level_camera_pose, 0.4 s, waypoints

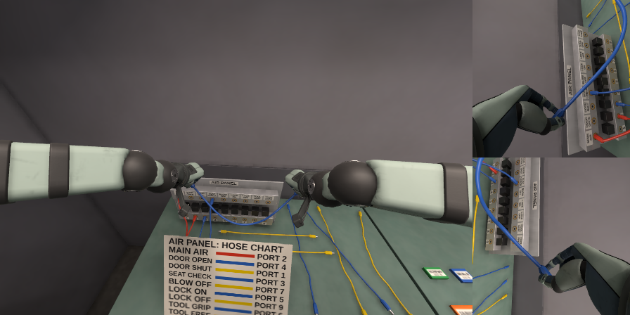R 196 377 347, 41 86 29, -46 -7 88, 3, tips 13 28 104, 13 50 105, 6 38 52, -8 36 47. L -149 375 382, -34 86 37, -64 8 -76, 3, tips 13 -27 105, 14 -48 106, 5 -38 53, -8 -36 47. Base. Camera 1598, 0 58 82, 100 0 0
R549594337541586529454493588003t500500500i500500500m500500500r500500500 L463594346466586537436508424003t500500500i500500500m500500500r500500500 B500500500

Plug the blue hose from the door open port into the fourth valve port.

R549594337541586529454493588000t501511496i502490496 L463594346466586537436508424000t502487496i502512495r500501501 B515593500
